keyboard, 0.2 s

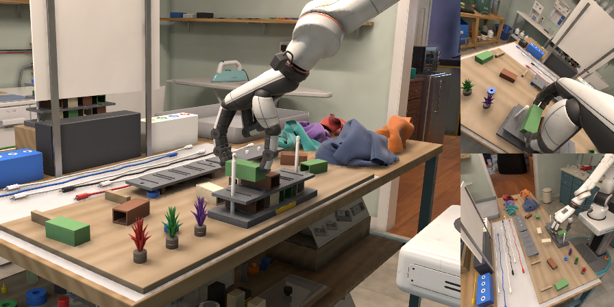R 40 253 1027, 0 100 0, -80 0 60, 70, tips 22 22 176, 33 113 178, 9 113 178, -15 60 80, -31 59 72. Base. Camera 1233, 1 23 97, 100 -3 0

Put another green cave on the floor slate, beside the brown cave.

> d1 f9 w1 x15
